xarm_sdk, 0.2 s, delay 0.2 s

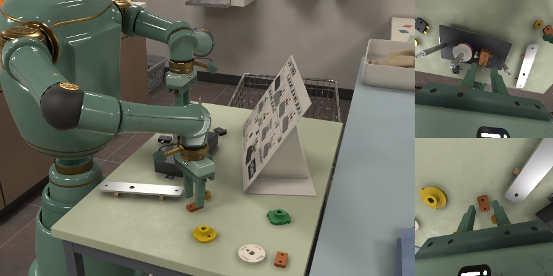R 515 -255 31, 0 0 -100, -77 64 0, 40. L 410 -36 164, 0 0 -100, -7 -100 0, 32. Base. Camera 814 -1149 662, -26 86 -44, 96 29 0
right.set_servo_cartesian([515.4, -255.1, 31.4, 180.0, 0.0, -129.8])
right.set_gripper_position(308)
left.set_servo_cartesian([410.3, -36.3, 164.3, 179.8, -0.2, -3.8])
left.set_gripper_position(244)
base.move(0.0, 0.0, 0.0)

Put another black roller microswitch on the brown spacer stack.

right.set_servo_cartesian([515.4, -255.0, 31.3, 180.0, 0.0, -129.8])
left.set_servo_cartesian([407.4, -35.1, 165.2, 179.8, 0.0, -4.6])
